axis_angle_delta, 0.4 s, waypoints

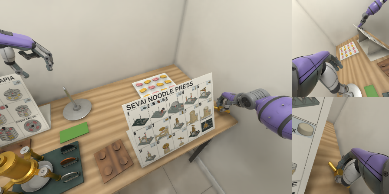R 530 -409 53, 0 0 -100, 100 -10 0, 16, tips 16 31 124, 24 62 125, 7 63 126, -10 41 57. L 449 356 364, 0 0 -100, -64 77 0, 52, tips 15 -13 125, 24 -80 125, 6 -80 125, -10 -40 66. Base. Head 0 48. Camera 97 0 622, 67 0 -74, 0 -100 0

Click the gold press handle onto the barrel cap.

right position: -3.5 0.0 9.6; rotation: -0.02 0.02 1.00 11.9; gripper: 0.1; thumb: 0.2 1.9 -0.6; index: -0.1 -0.8 -0.3; middle: -0.1 -1.2 -0.5; ring: 0.0 0.1 -0.1
left position: -0.1 0.0 0.0; gripper: 5.2; thumb: 0.0 0.0 0.0; index: 0.0 0.1 0.0; middle: 0.0 0.0 0.0; ring: 0.0 0.0 0.0
base: 0.0 0.0 0.0
head: 0.0 -0.1
